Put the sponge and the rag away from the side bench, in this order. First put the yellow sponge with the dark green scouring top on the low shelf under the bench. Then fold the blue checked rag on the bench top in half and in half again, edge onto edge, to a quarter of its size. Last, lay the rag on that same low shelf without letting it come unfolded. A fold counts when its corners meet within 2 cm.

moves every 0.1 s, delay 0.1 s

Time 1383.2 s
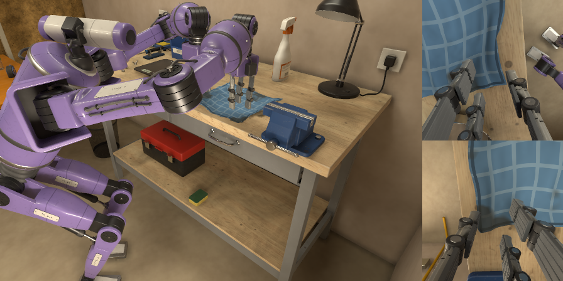C533 R523607475499600500581501559036e480565407 L487607509499600500436500424036e452567582

R497515490500488499500 L498514497
R499514494500493500500 L499514498
R499514498 L499514500
R500513500 L500513500
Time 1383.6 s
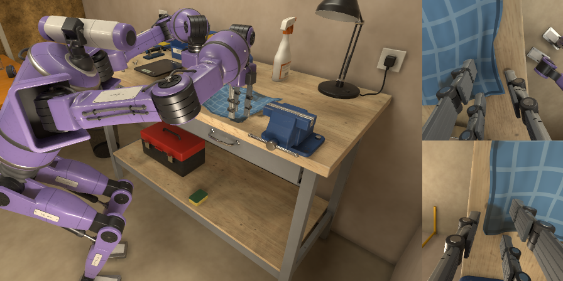C533 R522614471500600500570500571036e480569401 L487613508499600500435500424035e453568583

R500510500500500500500e500501499 L500511500
R500508500 L500508500
R500504500 L500504500
hold
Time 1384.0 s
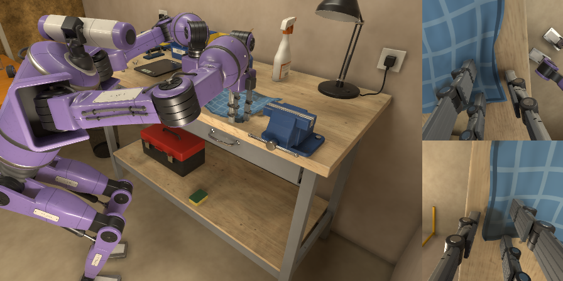C533 R522617472500600500570500572036e480570400 L487617508499600500436500424035e452570583

hold
R500498500
R499496500
R497497503
R495500505
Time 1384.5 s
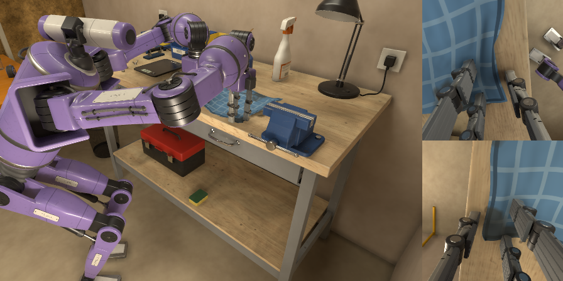C533 R521617472500600500570500571036e480570400 L487617508500600500436500424035e452570583

R496503504
R498504502
R500503500
hold
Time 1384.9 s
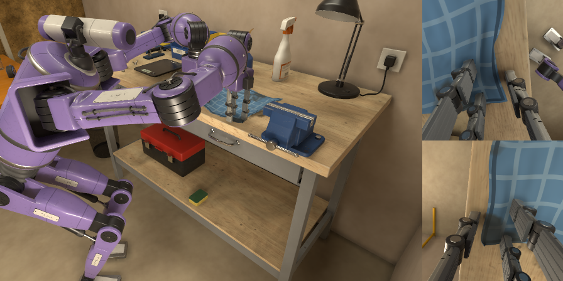C533 R520617473500600500570500571036e480571400 L487617508500600500436500424035e452570583

hold
R500502500 L500501500
L499501500
L498502501
R500503500
hold
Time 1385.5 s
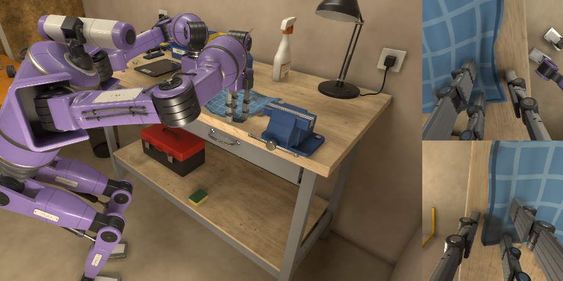C533 R520617473500600500570500571036e480571400 L486617508500600500436500424036e452570584

L500503500
R501503500499500501495 L501503500500500500495
R501503501 L501503501
R502503502500500500490 L502503502499500501490
